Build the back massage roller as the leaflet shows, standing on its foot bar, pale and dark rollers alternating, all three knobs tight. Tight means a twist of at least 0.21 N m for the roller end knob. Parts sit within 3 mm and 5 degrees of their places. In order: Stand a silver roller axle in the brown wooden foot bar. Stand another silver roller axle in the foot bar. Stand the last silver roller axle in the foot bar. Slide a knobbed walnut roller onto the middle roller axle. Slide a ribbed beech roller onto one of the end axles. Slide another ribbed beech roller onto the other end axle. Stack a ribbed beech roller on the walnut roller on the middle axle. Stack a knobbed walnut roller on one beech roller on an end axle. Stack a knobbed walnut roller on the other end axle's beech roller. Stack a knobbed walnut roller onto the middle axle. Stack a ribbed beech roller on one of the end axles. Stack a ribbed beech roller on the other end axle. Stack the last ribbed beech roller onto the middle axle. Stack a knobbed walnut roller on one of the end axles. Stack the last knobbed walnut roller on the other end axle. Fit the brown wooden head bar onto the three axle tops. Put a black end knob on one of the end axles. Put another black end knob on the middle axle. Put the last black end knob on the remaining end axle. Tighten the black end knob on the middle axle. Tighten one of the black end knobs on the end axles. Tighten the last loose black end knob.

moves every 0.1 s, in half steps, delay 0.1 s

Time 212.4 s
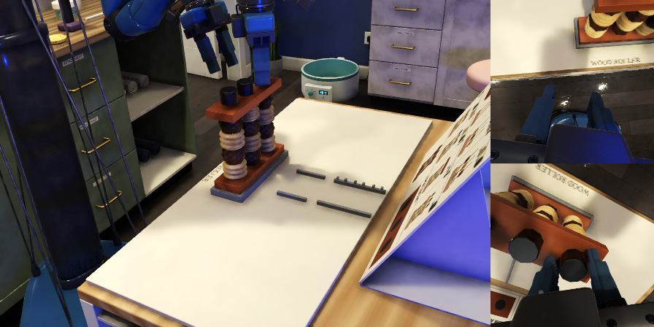C530 R500590487499600501490499599038e421529498 L481594519530591470428500430041e416583586

hold
hold
R498498501499454498500
R498498501499408498500
R498500501500394500500
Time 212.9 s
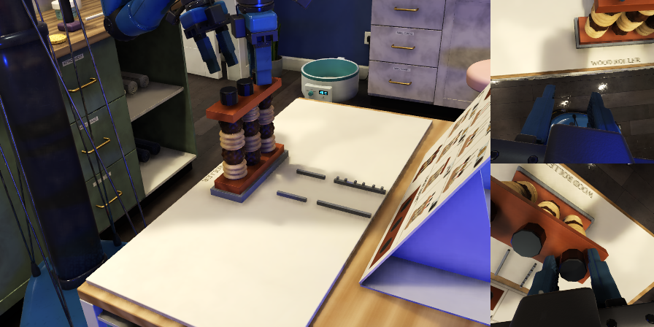C530 R500590488500600500466500594038e421530499 L481594519530591470428500430041e416583586

R498498501500392500500
R498498501500392500500
R500500500500392500500
R500498500500394500500
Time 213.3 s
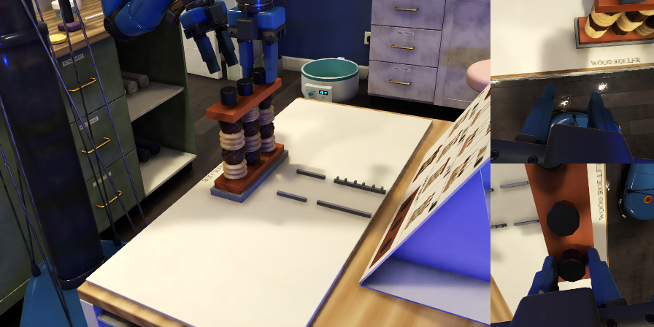C530 R499590487500600500408500539038e420531499 L481594519530591470428500430041e416583586

R498498501500392500500
R498500501500392500500
R500500500500394500500
R500500500500394500500
